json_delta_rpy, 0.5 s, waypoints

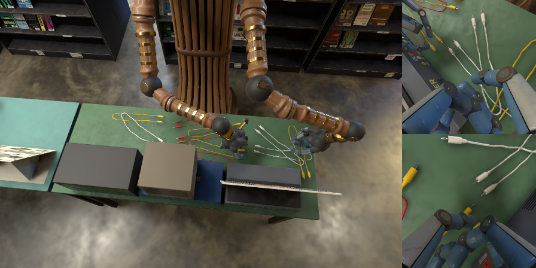R 612 266 847, -3 44 -90, 100 7 0, 22, tips 0 3 170, -26 0 114, 0 44 179, -34 0 132. L 607 512 936, -10 -57 -82, -98 18 0, 21, tips 0 19 176, -25 0 114, 0 -22 179, 12 0 157. Base. Camera 1098 121 2061, -41 -6 -91, -9 100 -3

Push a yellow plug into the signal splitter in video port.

{"right": {"position": {"x": 0.2, "y": 0.1, "z": -0.1}, "rotation": {"roll": -0.1, "pitch": -0.2, "yaw": 0.2}, "grip": 0.14, "thumb": {"thumb_x": 0.0, "thumb_y": -13.0, "thumb_z": 4.0}, "index": {"index_x": -0.1, "index_y": 0.0, "index_z": 0.0}, "middle": {"middle_x": 0.0, "middle_y": -7.0, "middle_z": 1.0}, "ring": {"ring_x": -0.3, "ring_y": 0.8, "ring_z": 0.8}}, "left": {"position": {"x": -0.2, "y": -0.1, "z": 0.2}, "thumb": {"thumb_x": 0.0, "thumb_y": -0.1, "thumb_z": 0.0}, "index": {"index_x": -0.4, "index_y": 0.0, "index_z": -0.4}, "middle": {"middle_x": 0.0, "middle_y": 0.1, "middle_z": 0.0}, "ring": {"ring_x": 1.8, "ring_y": 0.0, "ring_z": -1.4}}, "base": {"forward": -0.1, "left": 0.0, "turn_left": 0.0}}
